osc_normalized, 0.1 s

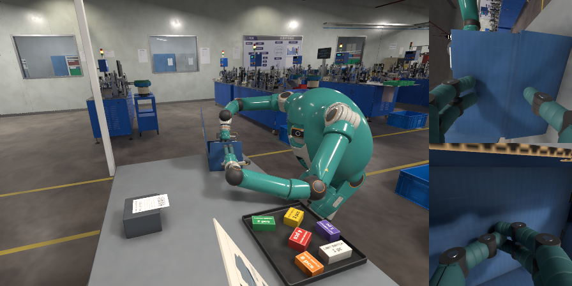R 520 -79 817, 13 39 -91, 7 92 40, 0, tips 0 -1 142, 12 1 143, -12 2 145. L 535 93 894, -12 -99 -6, -4 6 -100, 58, tips 0 38 146, 12 -39 147, -12 -36 147. Base. Camera 752 1057 1304, -15 -93 -33, -99 17 -3

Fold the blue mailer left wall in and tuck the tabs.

[0.000, 0.000, 0.000, 0.000, 0.000, 0.000, 1.00, 0.000, 0.000, 0.000, 0.000, 0.000, 0.000, 0.000, 0.000, 0.000, -0.001, -0.030, 0.003, 0.039, -0.028, 0.003, 0.00, 0.000, 0.008, 0.000, 0.000, 0.000, 0.000, 0.000, -0.010, -0.007, 0.000, 0.000, 0.000]
